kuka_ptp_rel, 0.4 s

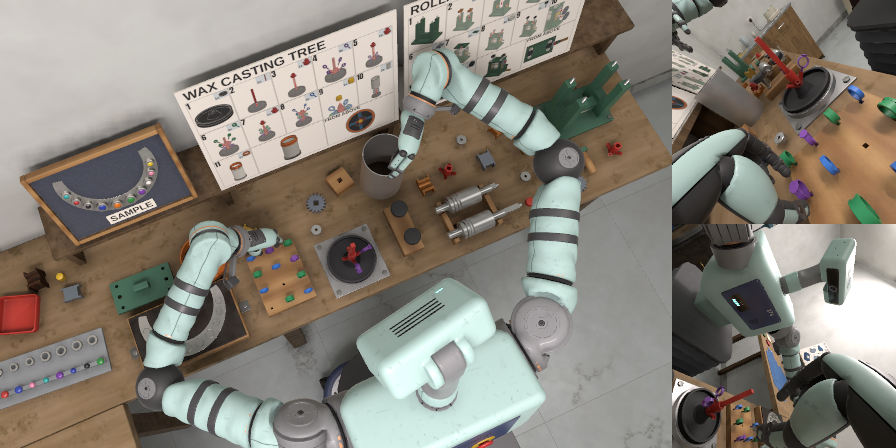R joints 102 60 -70 73 -59 118 38, 502 -123 236, -14 48 -87, -74 53 41, 17, tips 13 19 105, 13 60 105, 6 37 62. L joints 59 63 -33 107 125 -88 -11, 495 171 53, 0 0 -100, -8 100 0, 17, tips 12 -19 104, 13 -60 105, 5 -37 62. Torso joints 156. Base. Camera 139 158 1337, 26 -11 -96, -40 -92 0

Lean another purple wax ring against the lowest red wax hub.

L: PTP_REL {A1 -1.25, A2 -0.62, A3 -0.33, A4 -0.09, A5 -1.64, A6 0.97, A7 -0.52}
L: GRIP(16.4)
